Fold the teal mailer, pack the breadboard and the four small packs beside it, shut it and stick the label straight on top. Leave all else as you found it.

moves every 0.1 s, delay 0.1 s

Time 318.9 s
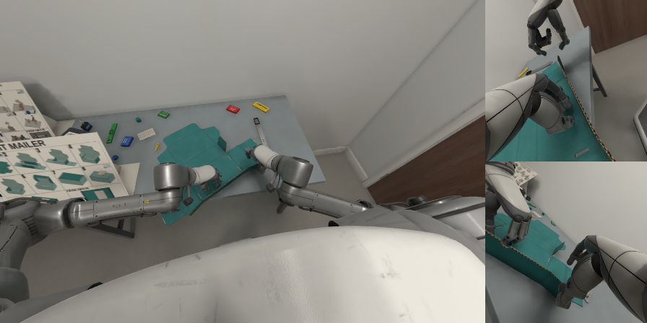C558 R513644337478594527441465573028t515520623i516581624m507547580r489543571e616619272 L469658319500600501423501436016t516466634i525433635m506434635r488433631e370594265 E487558

R534516470502500501500t498492506i500507506 L500500499
R520510480t498491508i500506507
Rt498492508i500507508
Rt499495505i500506506
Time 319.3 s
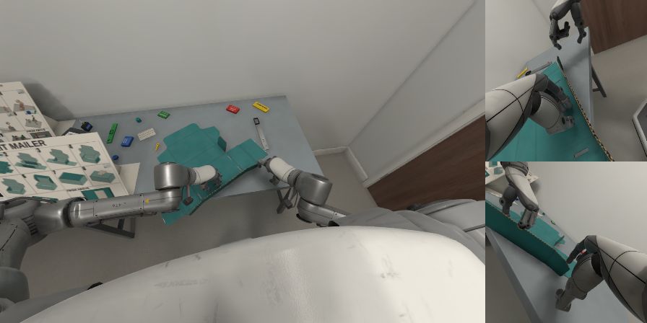C558 R524649329476593529441462572041t512511630i516589631m507547580r489543571e626613253 L468658319500600501423501436016t516466634i525433636m506433635r488433631e370594266 E487558

Rt499497502
Rt500499500
hold
R501499497 L500499498
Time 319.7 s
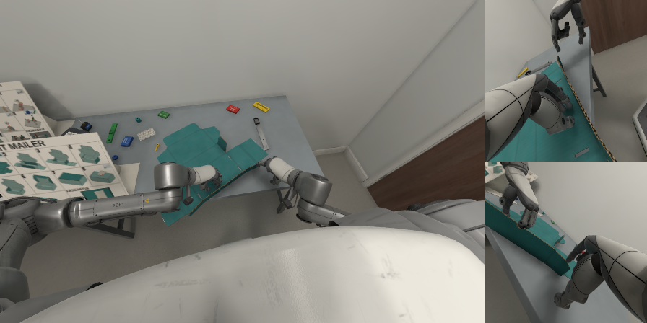C558 R524649329476593529441463572047t512507634i516595636m507547580r489543571e626613252 L469658319500600500423501436016t516466634i525433636m506433635r488433631e370594266 E487558

hold
hold
R501500501 L501509501
R502502502500499500500 L503518502500499500500e507509500
